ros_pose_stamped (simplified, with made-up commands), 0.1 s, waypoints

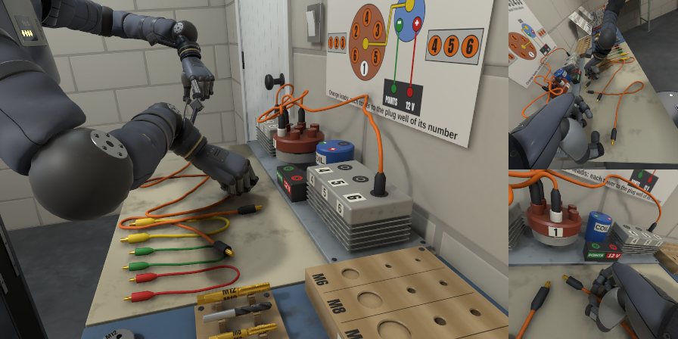R 465 -54 2, 21 27 -94, 85 -53 3, 0, tips 18 37 107, 20 53 108, 7 44 65, -9 40 58, -21 40 52. L 393 243 142, -17 -6 -98, -35 94 0, 15, tips 17 -26 107, 17 -68 108, 7 -43 74, -10 -40 66, -22 -39 60. Base. Camera 372 -721 321, 18 91 -37, 98 -21 -6
right_pose: {position: {x: 0.4651, y: -0.0543, z: 0.0019}, orientation: {x: -0.859, y: -0.481, z: -0.160, w: 0.069}}
right_gripper: {position: 0.0000}
right_thumb: {thumb_x: 0.0182, thumb_y: 0.0372, thumb_z: 0.1069}
right_index: {index_x: 0.0197, index_y: 0.0526, index_z: 0.1084}
right_middle: {middle_x: 0.0068, middle_y: 0.0442, middle_z: 0.0650}
right_ring: {ring_x: -0.0094, ring_y: 0.0398, ring_z: 0.0580}
right_little: {little_x: -0.0210, little_y: 0.0397, little_z: 0.0524}
left_pose: {position: {x: 0.3927, y: 0.2433, z: 0.1415}, orientation: {x: 0.176, y: -0.980, z: 0.015, w: 0.088}}
left_gripper: {position: 0.0145}
left_thumb: {thumb_x: 0.0169, thumb_y: -0.0262, thumb_z: 0.1065}
left_index: {index_x: 0.0170, index_y: -0.0682, index_z: 0.1082}
left_middle: {middle_x: 0.0066, middle_y: -0.0432, middle_z: 0.0741}
left_ring: {ring_x: -0.0102, ring_y: -0.0401, ring_z: 0.0665}
left_little: {little_x: -0.0216, little_y: -0.0389, little_z: 0.0598}
base: {forward: 0.0000, left: 0.0000, turn_left: 0.000}

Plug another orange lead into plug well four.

right_pose: {position: {x: 0.4510, y: -0.0632, z: -0.0005}, orientation: {x: -0.833, y: -0.525, z: -0.156, w: 0.077}}
right_thumb: {thumb_x: 0.0192, thumb_y: 0.0497, thumb_z: 0.0999}
right_index: {index_x: 0.0210, index_y: 0.0414, index_z: 0.1017}
right_middle: {middle_x: 0.0068, middle_y: 0.0442, middle_z: 0.0639}
right_ring: {ring_x: -0.0094, ring_y: 0.0407, ring_z: 0.0569}
right_little: {little_x: -0.0211, little_y: 0.0412, little_z: 0.0509}
left_pose: {position: {x: 0.3928, y: 0.2431, z: 0.1414}, orientation: {x: 0.182, y: -0.979, z: 0.015, w: 0.086}}
left_gripper: {position: 0.0147}
left_thumb: {thumb_x: 0.0166, thumb_y: -0.0260, thumb_z: 0.1066}
left_index: {index_x: 0.0170, index_y: -0.0684, index_z: 0.1077}
left_middle: {middle_x: 0.0066, middle_y: -0.0432, middle_z: 0.0734}
left_ring: {ring_x: -0.0103, ring_y: -0.0401, ring_z: 0.0664}
left_little: {little_x: -0.0213, little_y: -0.0388, little_z: 0.0599}
